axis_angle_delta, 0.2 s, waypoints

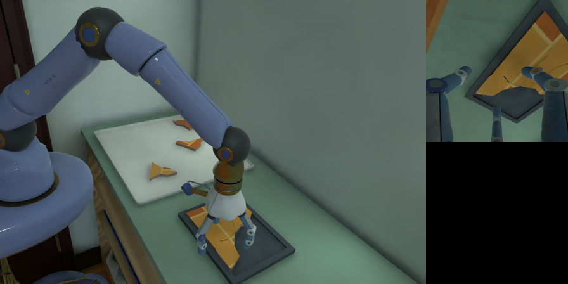R 425 -371 52, 2 1 -100, 99 16 2, 100, tips 0 -59 147, 50 29 147, -50 29 147. Base. Camera 83 -787 616, 50 71 -50, 84 -54 8

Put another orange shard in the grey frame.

position: 0.4 7.4 1.3; rotation: -0.02 0.01 1.00 16.8; gripper: 11.0; thumb: 0.0 -0.4 0.0; index: 0.5 0.3 0.0; middle: -0.5 0.2 0.0
base: 0.0 0.0 0.0
